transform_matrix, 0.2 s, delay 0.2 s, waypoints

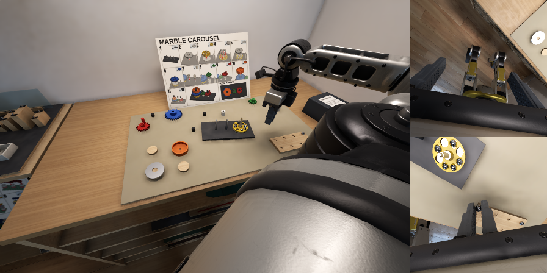R 223 -512 892, -1 0 -100, 6 -100 0, 11. L 317 129 1114, 0 0 -100, 0 -100 0, 110. Base. Head -46 46. Camera 96 -58 1230, 49 -50 -72, -72 -70 0
right matrix: 0.998 0.055 -0.011 0.223 0.055 -0.998 -0.002 -0.512 -0.011 0.002 -1.000 0.892; gripper: 0.011
left matrix: 1.000 0.000 0.000 0.317 0.000 -1.000 0.000 0.129 0.000 0.000 -1.000 1.114; gripper: 0.110
base: 0.000 0.000 0.000
head: -0.797 0.798

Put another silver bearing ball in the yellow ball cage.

right matrix: 0.999 0.053 -0.005 0.312 0.053 -0.999 0.000 -0.478 -0.005 0.000 -1.000 0.897; gripper: 0.000
left matrix: 1.000 0.000 0.000 0.316 0.000 -1.000 0.000 0.129 0.000 0.000 -1.000 1.114
base: 0.000 0.000 0.001
head: -0.790 0.798
